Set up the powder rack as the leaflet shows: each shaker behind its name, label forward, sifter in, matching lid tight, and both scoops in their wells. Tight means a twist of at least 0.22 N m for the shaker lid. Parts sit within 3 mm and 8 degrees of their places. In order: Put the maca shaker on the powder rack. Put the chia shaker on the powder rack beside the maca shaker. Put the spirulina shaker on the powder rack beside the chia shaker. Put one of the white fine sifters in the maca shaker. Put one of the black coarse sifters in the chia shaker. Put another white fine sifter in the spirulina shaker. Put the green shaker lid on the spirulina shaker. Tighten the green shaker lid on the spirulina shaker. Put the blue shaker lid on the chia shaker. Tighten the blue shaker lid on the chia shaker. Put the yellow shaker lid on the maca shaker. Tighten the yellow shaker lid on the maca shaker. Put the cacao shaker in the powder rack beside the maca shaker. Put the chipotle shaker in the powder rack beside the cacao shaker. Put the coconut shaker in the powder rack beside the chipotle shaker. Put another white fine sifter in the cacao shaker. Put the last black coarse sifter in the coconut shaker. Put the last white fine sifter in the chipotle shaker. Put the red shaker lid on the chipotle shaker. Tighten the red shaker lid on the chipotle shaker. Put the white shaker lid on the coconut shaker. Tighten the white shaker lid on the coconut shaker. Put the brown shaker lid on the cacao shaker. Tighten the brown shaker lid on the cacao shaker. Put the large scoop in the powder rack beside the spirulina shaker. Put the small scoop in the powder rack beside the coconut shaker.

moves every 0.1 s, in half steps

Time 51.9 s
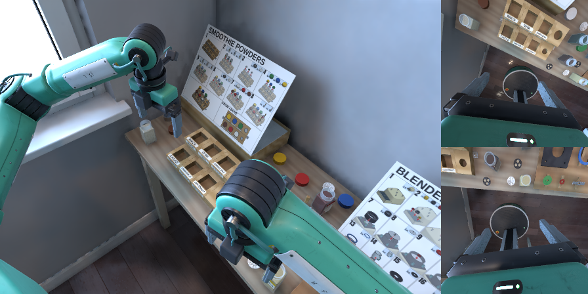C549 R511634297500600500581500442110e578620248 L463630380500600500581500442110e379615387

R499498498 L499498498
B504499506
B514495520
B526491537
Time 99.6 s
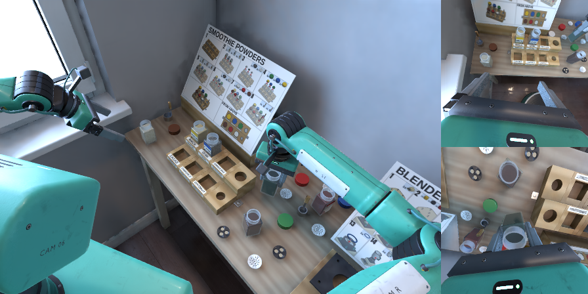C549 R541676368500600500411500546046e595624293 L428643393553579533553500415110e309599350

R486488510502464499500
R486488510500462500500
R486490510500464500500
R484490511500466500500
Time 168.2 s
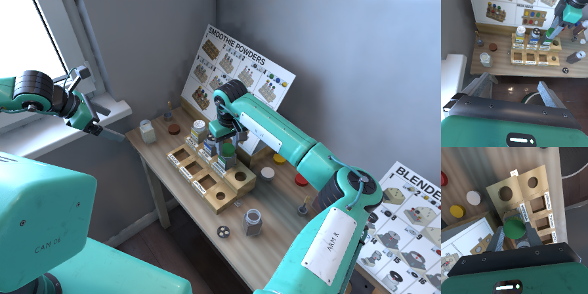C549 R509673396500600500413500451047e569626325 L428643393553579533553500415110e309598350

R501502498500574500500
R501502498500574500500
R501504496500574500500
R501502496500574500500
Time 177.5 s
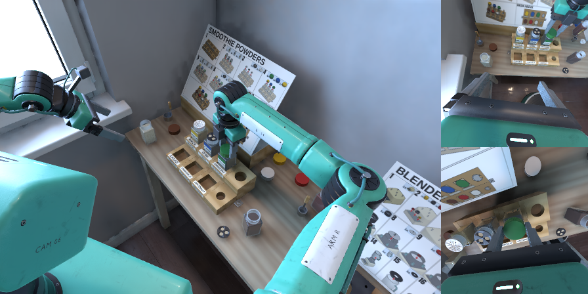C549 R509674396500600500547500412046e569623325 L428643393553579533553500415110e309598350

R499502496500564500500
R499502496500562500500
R499504496500564500500
R499504496500564500500
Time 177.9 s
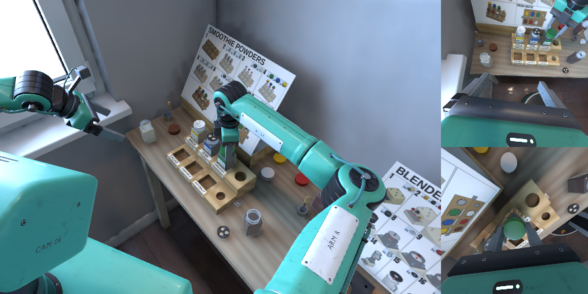C549 R509674396500600500501500400046e569624325 L428643393553579533553500415110e309598350

R499502496500562500500
R499502498498562501500
R499502498498564501500
R499502496500564500500
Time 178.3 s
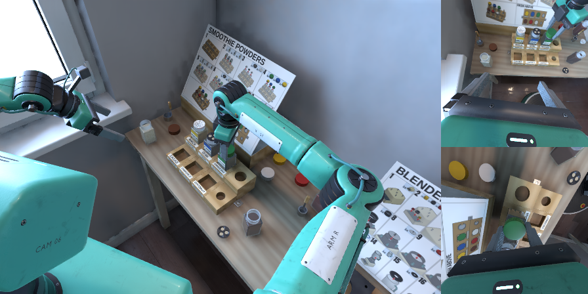C549 R509674396500600500460500408046e569624325 L428643393553579533553500415110e309598350

R499502496501562502500
R499504496501564502500
R499502496500562500500
R499502498500562500500
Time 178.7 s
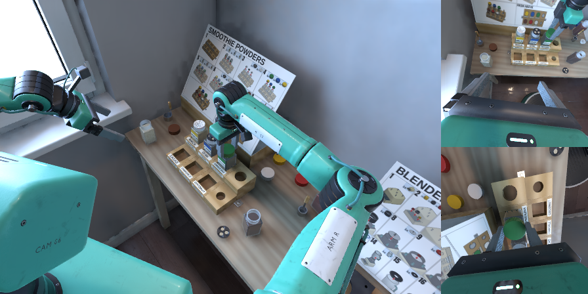C549 R509674396500600500419501441046e569625325 L428643393553579533553500415110e309598350

R499504498501562502500
R499504498501564502500
R499502498498564501500
R499502498498564501500
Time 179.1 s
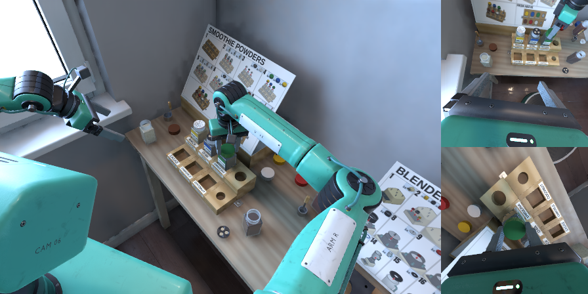C549 R509674396500600500401500485046e568627325 L428643393553579533553500415110e309598350

R499502498501564502500
R499504498501564502500
R499502498500564500500
R499502498500564500500
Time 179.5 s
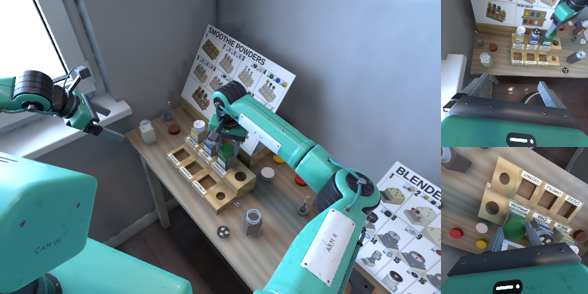C549 R509674396501600500405501533046e568628325 L428643393553579533553500415110e309598350

R501502498501562502500
R501502498501564502500
R499504498500564500500
R499504498500564500500
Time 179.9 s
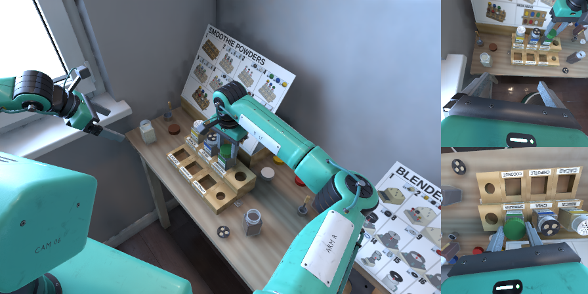C549 R509674396500600500427500569046e568629325 L428643393553579533553500415110e309598350

R501502498500562500500
R501502498500562500500
R501502498500564500500
R501502498500564500500
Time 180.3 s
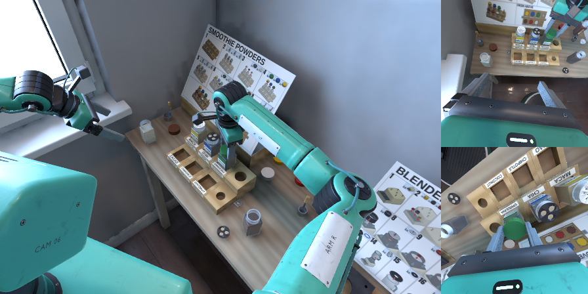C549 R509674396500600500473500596046e568631325 L428643393553579533553500415110e309598350

R501502498500564500500
R501504498500562500500
R501504498500564500500
R501502498500562500500
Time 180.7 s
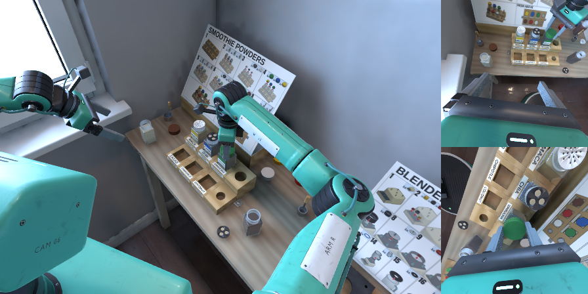C549 R508674396500600500514500599046e567632325 L428643393553579533553500415110e309598350

R501502498500552500500
R501502498500538500500
R501502496500524500500
hold
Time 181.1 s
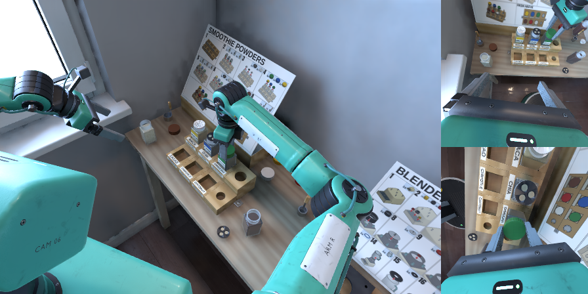C549 R509674396500600500543500590046e567634325 L428643393553579533553500415110e309598350

hold
R501498498
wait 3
R501498498500500500510
hold
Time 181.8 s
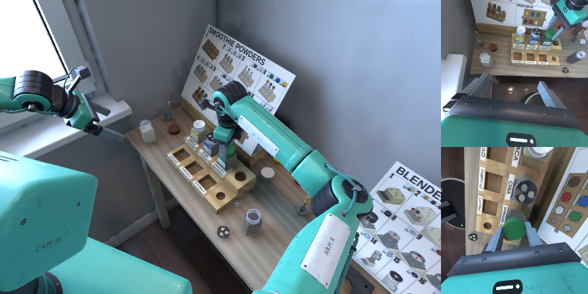C549 R509674396500600500543500590056e567633325 L428643393553579533553500415110e309598350

hold
R501498496502488499500
R501500496502466501500
R501500498501440502500
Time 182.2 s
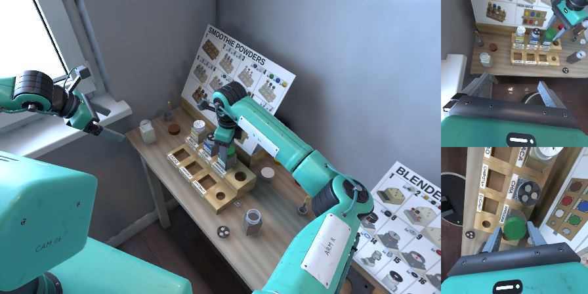C549 R509675396500600500532500595056e567633325 L428643393553579533553500415110e309598350

R501500498500418500500
R501498498500406500500
R501498498500400500500
R501498498500402500500
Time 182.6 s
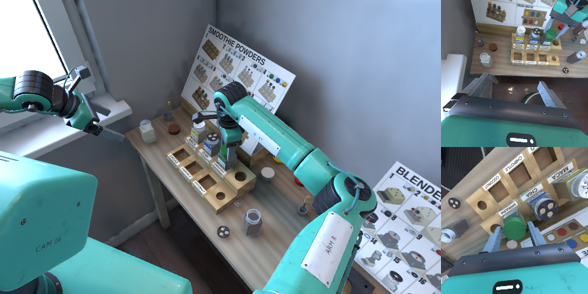C549 R509675396500600500464500593056e568631325 L428643393553579533553500415110e309598350

R499498498500402500500
R499498498502400499500
R501496498502400499500
R503498497500402500500
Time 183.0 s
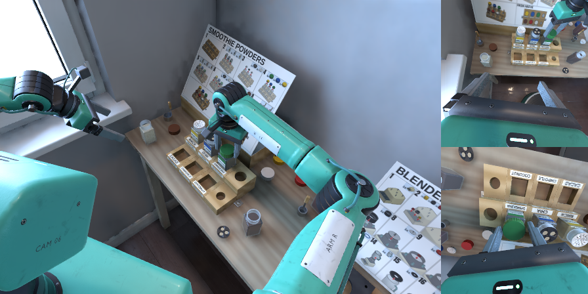C549 R509675396500600500410500543056e568628325 L428643393553579533553500415110e309598350

R501498498500402500500
R499498498500402500500
R501498498500400500500
R501498498500402500500
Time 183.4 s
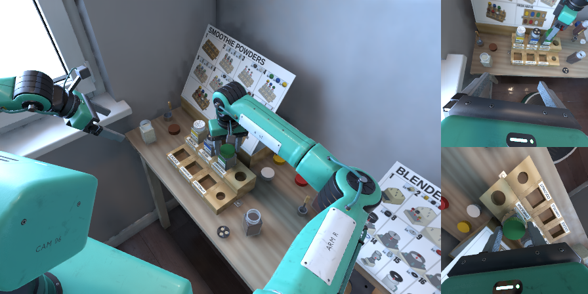C549 R509675396500600500405500470056e568626325 L428643393553579533553500415110e309598350

R501498498500400500500
R501498498501400502500
R501498496501402502500
R501498496500400500500
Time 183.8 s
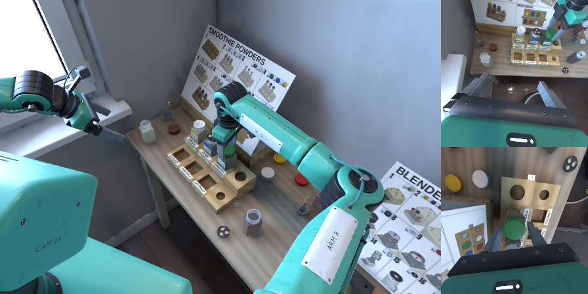C549 R509675396500600500452500412056e569625325 L428643393553579533553500415110e309598350

R499498498500400500500
R499498498500402500500
R501498498500402500500
R501498498500414500500
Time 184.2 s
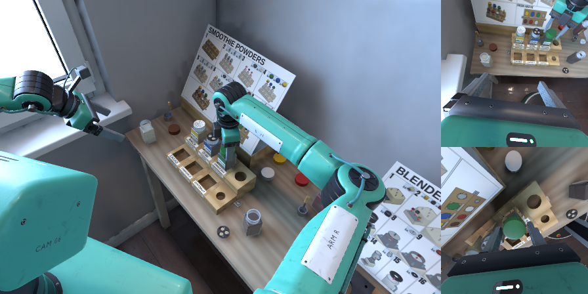C549 R509675396500600500527500404056e569623325 L428643393553579533553500415110e309598350

R501498498500436500500
R501500496500460500500
hold
hold
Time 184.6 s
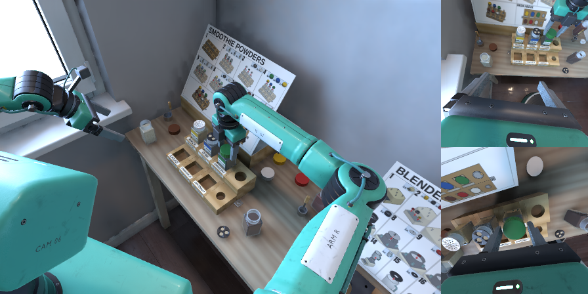C549 R509675396500600500556500417056e569623325 L428643393553579533553500415110e309598350

R501498498500500500497
hold
R499498498500500500497
hold
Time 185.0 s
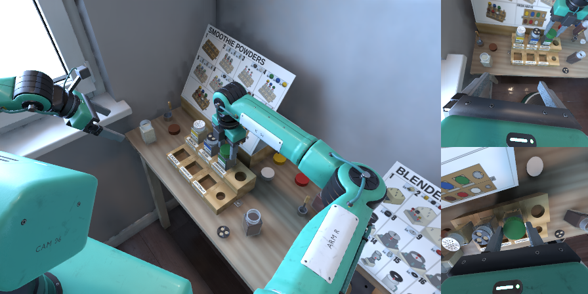C549 R509675396500600500556500417050e569623325 L428643393553579533553500415110e309598350

R501498498500500500497
hold
R501498498500500500497
hold
R501498498500500500497
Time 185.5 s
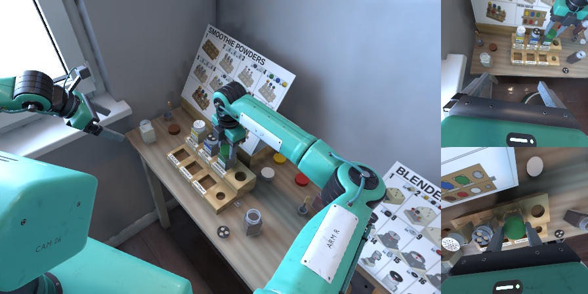C549 R509675396500600499556499417047e569623325 L428643393553579533553500415110e309598350

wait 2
R501498498502502499500
R501500498502510499500
R501502498500518500500
R501502498500530500500
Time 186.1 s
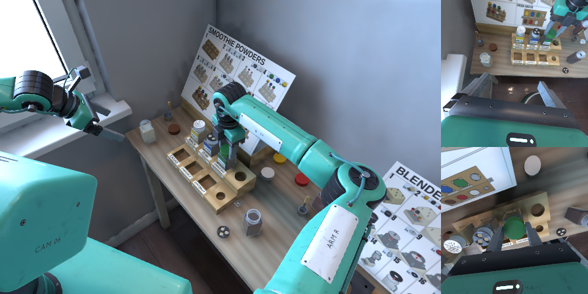C549 R509675396500600500552500415047e569623325 L428643393553579533553500415110e309598350

R501504498501542502500
R501502498501546502500
R501502498500546500500
R501502498500546500500
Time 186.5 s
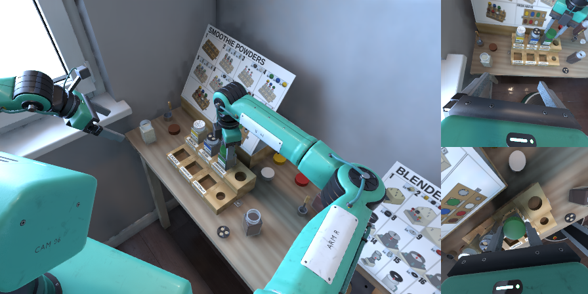C549 R509675396500600500524500403047e569623325 L428643393553579533553500415110e309598350

R501502498500546500500
R501502498500548500500
R501502496500548500500
R501502496500546500500
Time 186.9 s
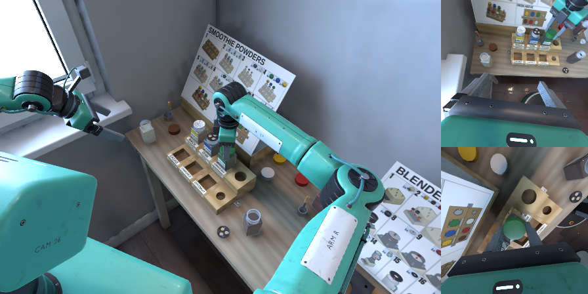C549 R509675396500600500484500401047e569624325 L428643393553579533553500415110e309598350

R501502496500544500500
R501500496500544500500
R501502496500546500500
R501502496500546500500
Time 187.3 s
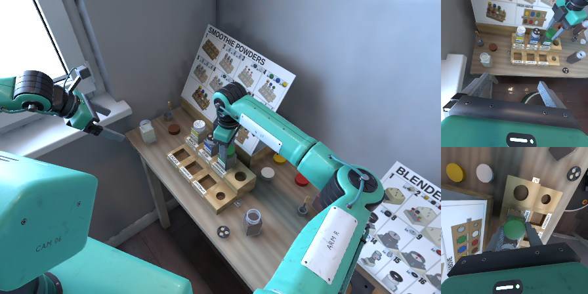C549 R509675396500600500456500410047e569625325 L428643393553579533553500415110e309598350

R501502496500544500500
R501502496500532500500
R501502496500522500500
R501502496500516500500
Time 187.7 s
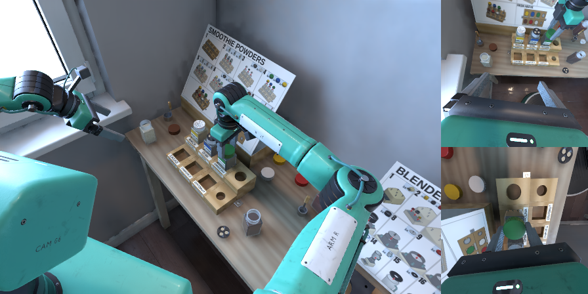C549 R509675396500600500432500427047e569625325 L428643393553579533553500415110e309598350

R501502496500516500500
R501502496500516500500
R501498498500498500500
hold
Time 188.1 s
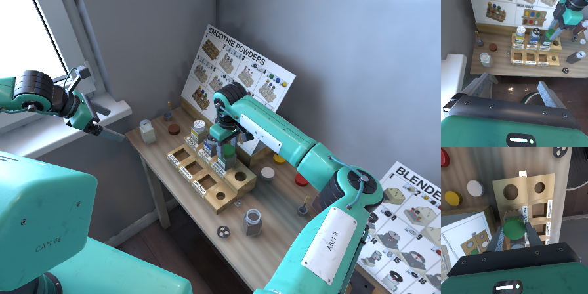C549 R509675396500600500427500431047e569626325 L428643393553579533553500415110e309598350

hold
hold
hold
R501498498500502500495
R501498498500506500500
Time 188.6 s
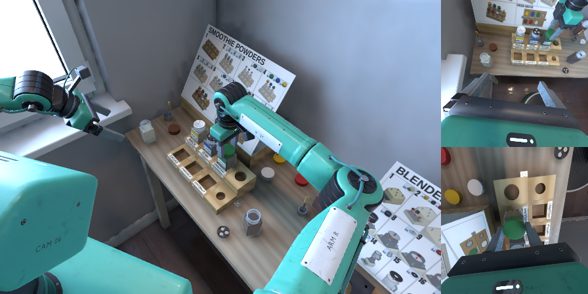C549 R509675396500600500427500431047e569626325 L428643393553579533553500415110e309598350

R501498496500506500500
R501498496502506499500
R501498496500508500500
R501498498500508500500
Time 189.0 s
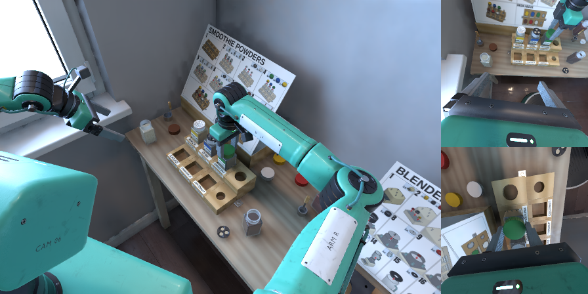C549 R509675396500600501424500435047e569626325 L428643393553579533553500415110e309598350

R501498498500508500500
R501498498500508500500
hold
R501498498500504500500
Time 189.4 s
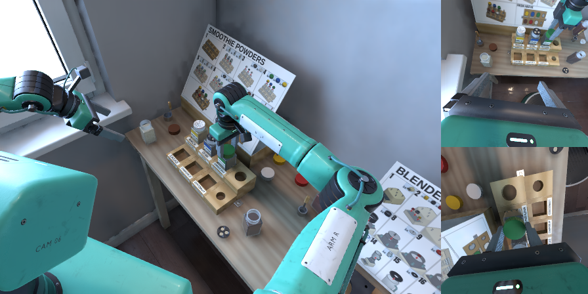C549 R509675396500600501422500438047e569626325 L428643393553579533553500415110e309598350

hold
R501498498500504500500
hold
R501498498500504500500
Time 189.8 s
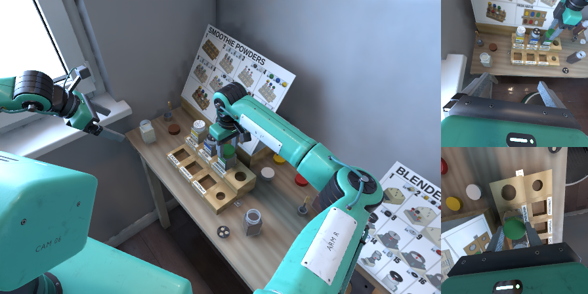C549 R509675396500600500421500439047e569626325 L428643393553579533553500415110e309598350

R501498498500506500500
R501498498500506500500
R501498498500506500500
R501498498500508500500
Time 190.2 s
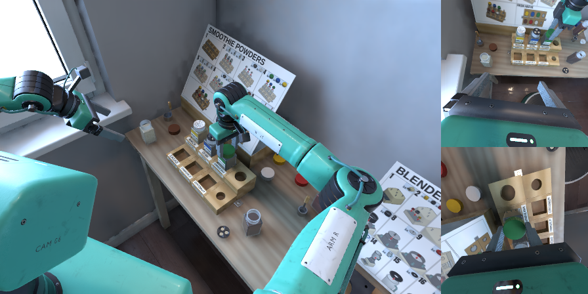C549 R509675396500600500419500442047e569626325 L428643393553579533553500415110e309598350

hold
R501498496500504500500
R501498496500504500500
R501498496500504500500
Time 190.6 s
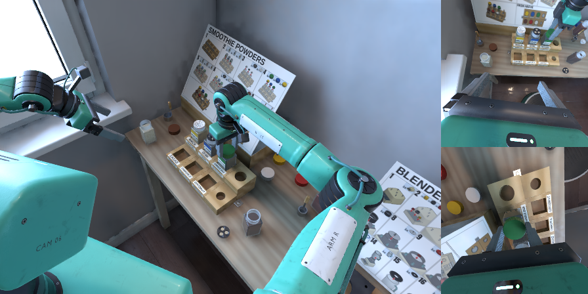C549 R509675396500600500417500445047e569626325 L428643393553579533553500415110e309598350

R501496498500504500500
R501496498500504500500
hold
R501498496500504500500
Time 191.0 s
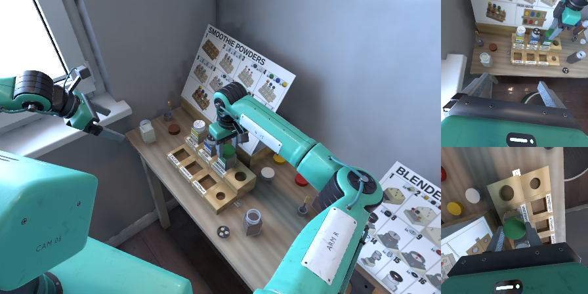C549 R509675396500600500416500446047e569626325 L428643393553579533553500415110e309598350

hold
R501498498500504500500
hold
R501498498500504500500
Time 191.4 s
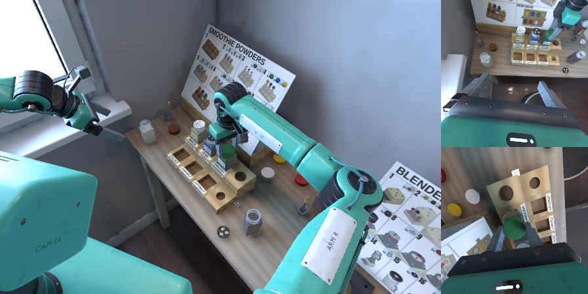C549 R509675396500600500415500448047e569626325 L428643393553579533553500415110e309598350

R501498498500506500500
R501498498500508500500
R501498498500508500500
R501498498500508500500
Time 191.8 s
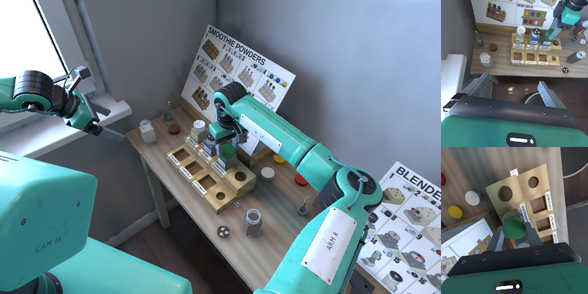C549 R509675396500600500413500451047e569626325 L428643393553579533553500415110e309598350

hold
R501498498502504499500
R501498498502504499500
R501498498500504500500
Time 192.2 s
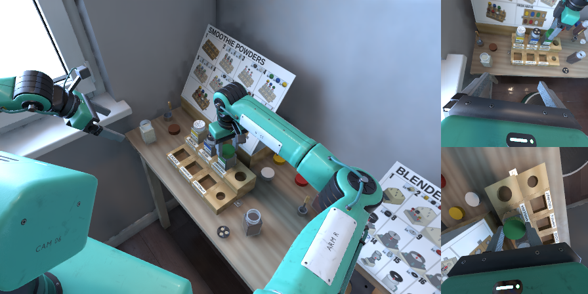C549 R509675396500600500412500453047e569626325 L428643393553579533553500415110e309598350

R501498498500506500500
hold
hold
R501498498500504500500
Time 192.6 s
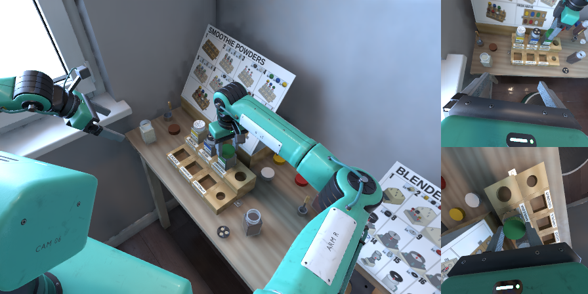C549 R509675396500600500411500455047e569626325 L428643393553579533553500415110e309598350

hold
R501498498500504500500
hold
R499498496500506500500
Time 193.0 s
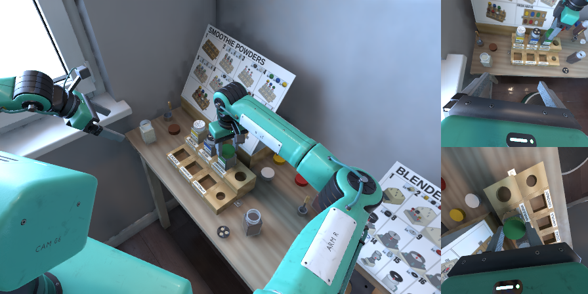C549 R509675396500600500410500456047e569626325 L428643393553579533553500415110e309598350

hold
R501498498500500500500
hold
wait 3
R501498498500500500514
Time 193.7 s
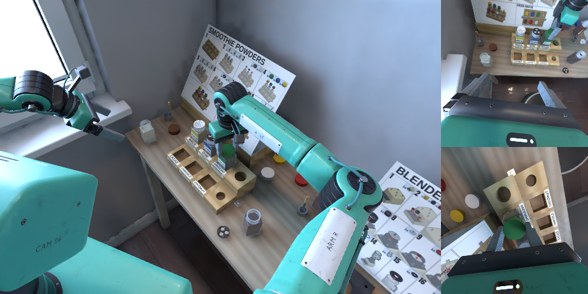C549 R509675396500600500410500457047e569626325 L428643393553579533553500415110e309598350

R501498498500500500511
hold
hold
hold
hold
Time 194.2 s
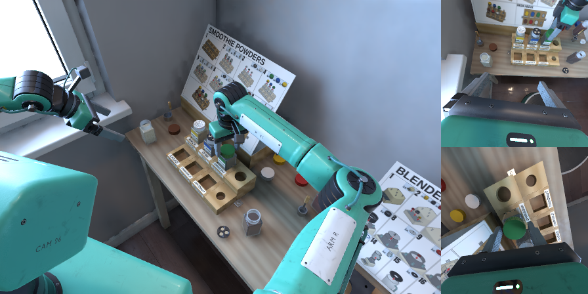C549 R509675396500600500410500457058e569626325 L428643393553579533553500415110e309598350

R501490496
R501482498
R501468498
R507460496500496500500
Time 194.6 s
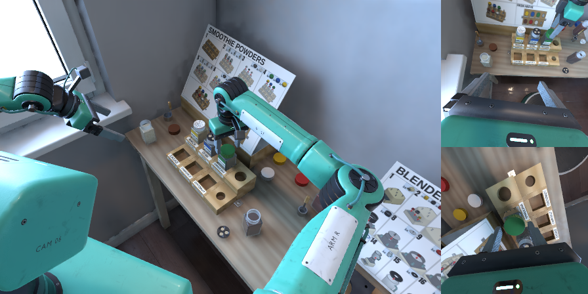C549 R509670396500600500410500457058e569624325 L428643393553579533553500415110e309598350

R524460491498488499500
R545468483495480497500
R562482478493474496500
R573492477492468494500
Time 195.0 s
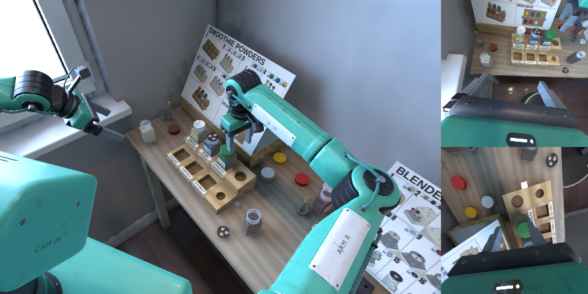C549 R520665393503600496418500442058e573620322 L428643393553579533553500415110e309598350

R574498477492466494500
R572498475494466493500
R574498475494468493500
R574496477493468491500
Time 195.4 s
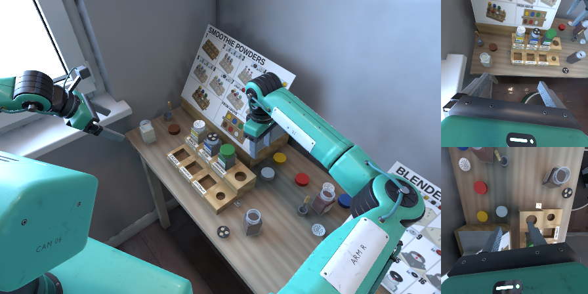C549 R536664388509599493436500423058e580618315 L428643393553579533553500415110e309598350

R576498476493466491500
R576500476493466491500
R575498479495468491500
R576496480497468490500
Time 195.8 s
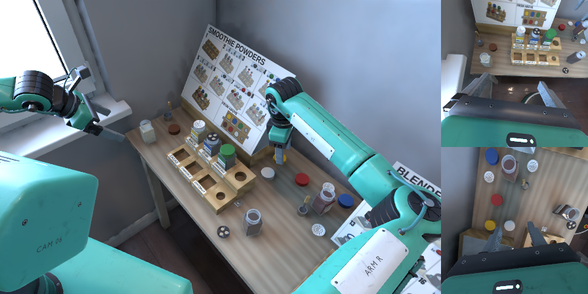C549 R553664384518598492458500409058e587616307 L428643393553579533553500415110e309598350

R577498478497468490500
R579500479498468492500
R584504480498470492500
R586508480498472492500
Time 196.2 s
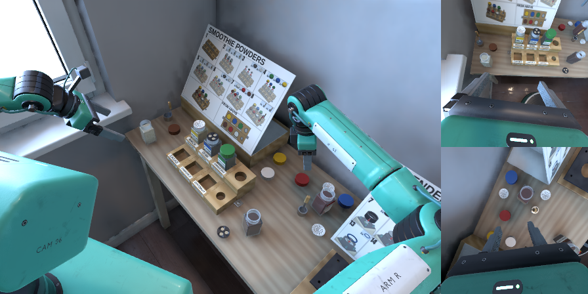C549 R571665380525597495481500402058e593615298 L428643393553579533553500415110e309598350

R586516480498478494500
R586522480501482496500
R585524484501486498500
R581524485500490500500
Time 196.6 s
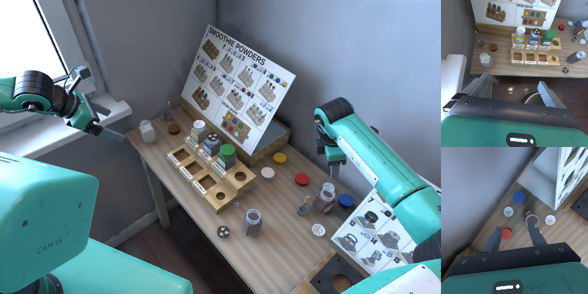C549 R590670376528596499494500400058e598616288 L428643393553579533553500415110e309598350

R570532484500492500500
R558538483500494500500
R544546485500496500500
R529552485
